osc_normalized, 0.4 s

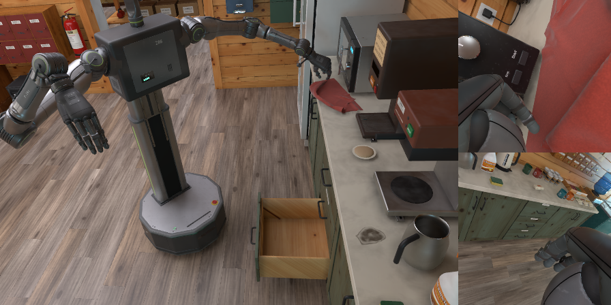R 568 -450 1347, 0 0 -100, 100 0 0, 114, tips 18 -13 147, 25 124 148, 5 125 149, -15 125 145, -33 123 122. L 384 956 945, -13 40 -91, -95 -31 0, 16, tips 18 -32 148, 18 -79 149, 8 -52 88, -12 -48 79, -25 -46 71. Camera 1554 -623 1947, -64 44 -63, 63 77 -10

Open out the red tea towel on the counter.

[0.000, 0.000, 0.000, 0.000, 0.000, 0.000, -1.00, 0.000, 0.000, 0.000, 0.000, 0.000, 0.000, 0.000, 0.000, 0.000, 0.000, 0.000, 0.000, 0.000, 0.000, 0.000, 0.017, 0.111, -0.110, -0.018, 0.045, 0.027, 0.72, 0.000, 0.000, 0.000, 0.000, 0.000, 0.000, 0.000, 0.000, 0.000, 0.000, 0.000, 0.000, 0.000, 0.000, 0.000]
